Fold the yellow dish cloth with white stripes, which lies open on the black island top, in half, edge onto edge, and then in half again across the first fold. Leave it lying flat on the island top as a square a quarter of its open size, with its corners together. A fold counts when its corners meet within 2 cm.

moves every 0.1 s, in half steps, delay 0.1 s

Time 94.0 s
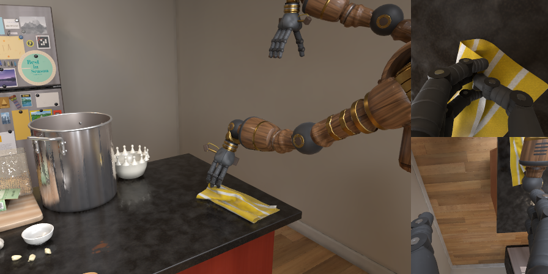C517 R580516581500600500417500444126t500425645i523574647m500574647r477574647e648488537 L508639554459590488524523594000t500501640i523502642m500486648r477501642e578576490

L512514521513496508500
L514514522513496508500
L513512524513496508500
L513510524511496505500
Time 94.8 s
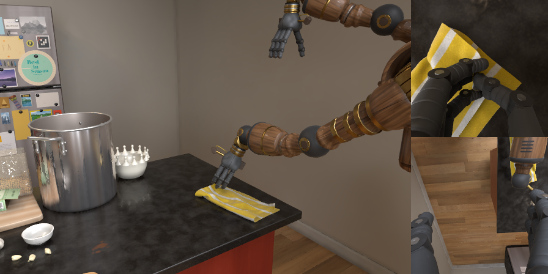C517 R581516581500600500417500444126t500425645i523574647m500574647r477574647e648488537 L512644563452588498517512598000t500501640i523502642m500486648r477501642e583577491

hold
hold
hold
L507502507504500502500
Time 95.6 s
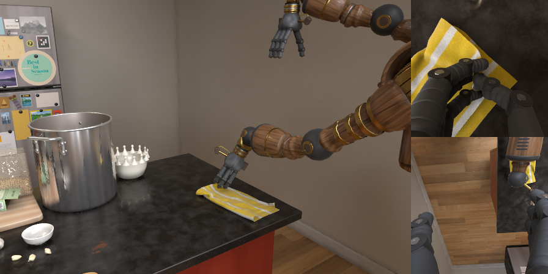C517 R581516581500600500417500444126t500425645i523574647m500574647r477574647e648488537 L515645566450587502516507599000t500501640i523502642m500486648r477501642e586579491

hold
hold
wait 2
L500494500
L502488502
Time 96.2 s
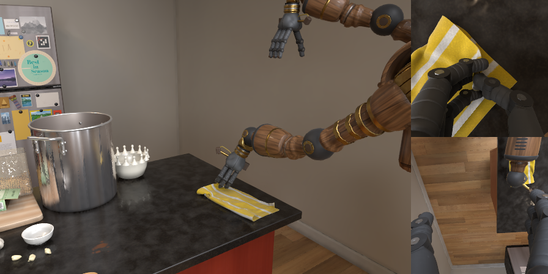C517 R581516581500600500417500444126t500425645i523574647m500574647r477574647e648488537 L516644566450587502516507599000t500501640i523502642m500486648r477501642e586579491

L505490505
L509496507500498500500
L509498507
L509498507
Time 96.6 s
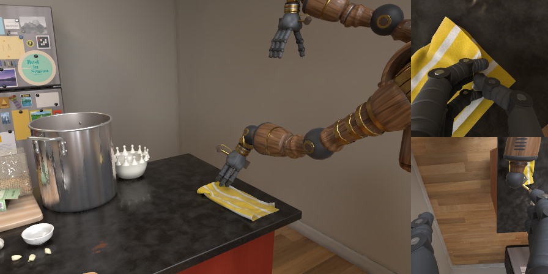C517 R581516581500600500417500444126t500425645i523574647m500574647r477574647e648488537 L517643568450587502515506599000t500501640i523502642m500486648r477501642e587578492

hold
hold
hold
hold
hold
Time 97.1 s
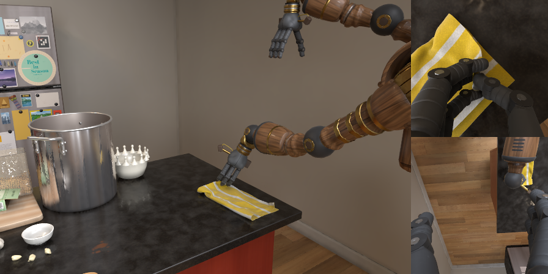C517 R581516581500600500417500444126t500425645i523574647m500574647r477574647e648488537 L518643568450587502515506599000t500501640i523502642m500486648r477501642e587578492

hold
L500500502504500496500
L500500502507500493500t500494497i500498501m500514494r500498501
L500498502509498493500t500506502i500490503m500506497r500490503
L500498502509498493500t500512504i500487504m500502498r500487504
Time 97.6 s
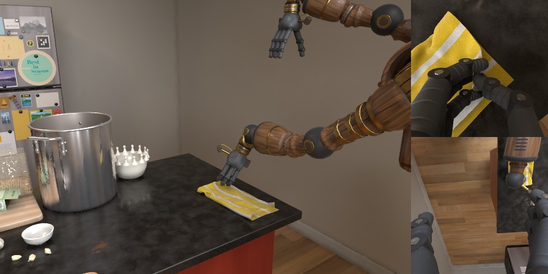C517 R581516581500600500417500444126t500425645i523574647m500574647r477574647e648488537 L518643569453588506515502599000t500501640i523499643m500486648r477499643e586579491

L500498502507498493500t500519505i500483504m500496499r500484504
L500498502507498491500t500515504i500492502m500498499r500492502
L500498502509500491500t500514502i500489501m500492500r500490501
L500500502509500493500t500505500i500496500m500497500r500496500
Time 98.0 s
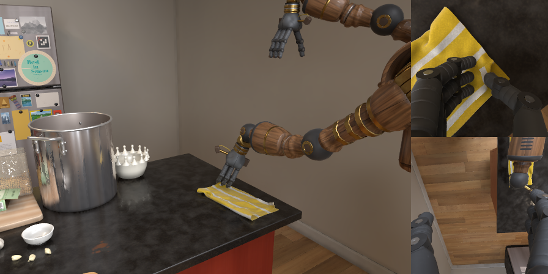C517 R581516581500600500417500444126t500425645i523574647m500574647r477574647e648488537 L518643570459591510514495599017t500518645i523485646m500484646r477485647e585580490

L500500502509498493500t500507500i500491500m500492500r500491500
L500500500507498493500
L502500500505500495500
L502498500502500498500
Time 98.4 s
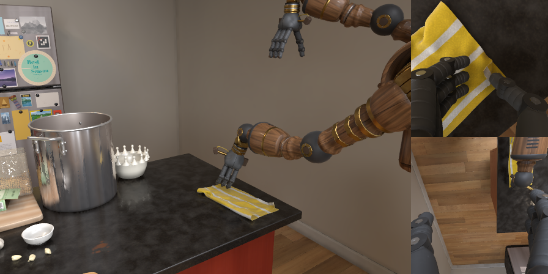C517 R581516581500600500417500444126t500425645i523574647m500574647r477574647e648488537 L518643570463592515512489599030t500524645i523477646m500477647r477477647e584581488

hold
hold
L498498500511494493500
L494498501520488486500
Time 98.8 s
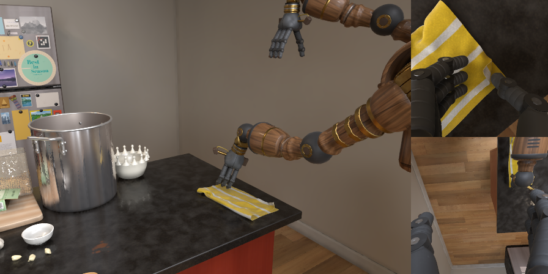C517 R581516581500600500417500444126t500425645i523574647m500574647r477574647e648488537 L518643570465592517510485598031t500525645i523476646m500476647r477476647e583582487

L490498499524486485500
L490498499524486485500
L492500499522486482500
L492498501522486482500
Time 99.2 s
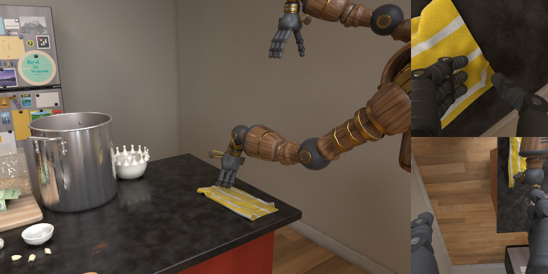C517 R580516581500600500417500444126t500425645i523574647m500574647r477574647e648488537 L516643571474592530496468595031t500525645i523476646m500476647r477476647e580585482

L492500501522486480500
L492502499522486480500
L492502497522486480500
L492502499520488482500
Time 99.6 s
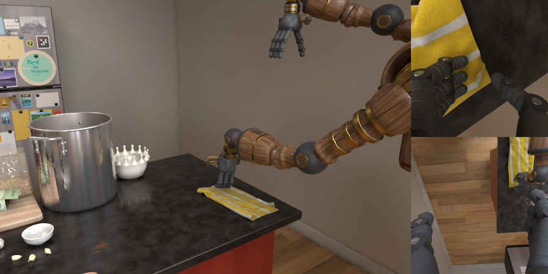C517 R581516581500600500417500444126t500425645i523574647m500574647r477574647e648488537 L515643571483589543481454587031t500525645i523476646m500476647r477476647e576587477

L497500512511494489500
L502502520504498496500
L505500527
L505500527
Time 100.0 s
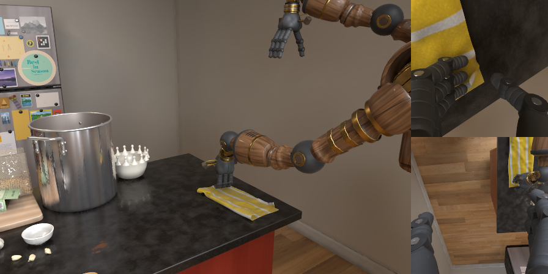C517 R581516581500600500417500444126t500425645i523574647m500574647r477574647e648488537 L514644575486587547476451584031t500525645i523476646m500476647r477476647e575584479

L505496527
L505498525
L505498527
L505498525
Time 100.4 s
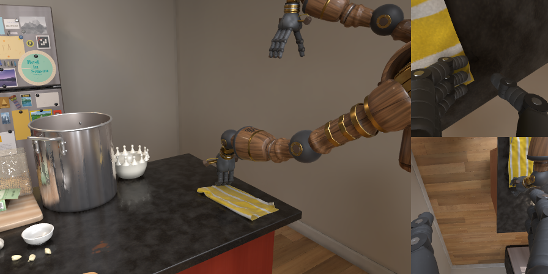C517 R580516581500600500417500444126t500425645i523574647m500574647r477574647e648488537 L515644581486587547476451583031t500525645i523476646m500476647r477476647e574577485

hold
L502500504
hold
hold
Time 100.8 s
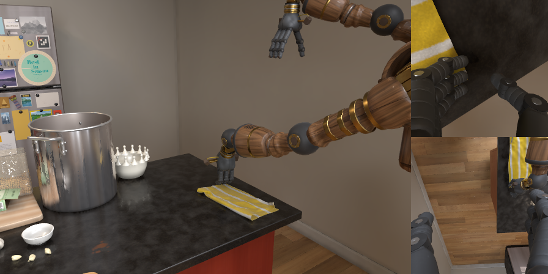C517 R581516581500600500417500444126t500425645i523574647m500574647r477574647e648488537 L516644583486587547476451584031t500525645i523476646m500476647r477476647e573574488

L500504498
L500508498502500500500
hold
hold
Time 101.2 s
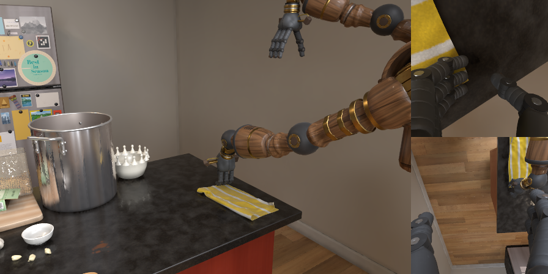C517 R581516581500600500417500444126t500425645i523574647m500574647r477574647e648488537 L516645583486587548476450583031t500525645i523476646m500477646r477476647e573574487

L500486498
L497468492
L477462473500498500500
L457468453498496500500
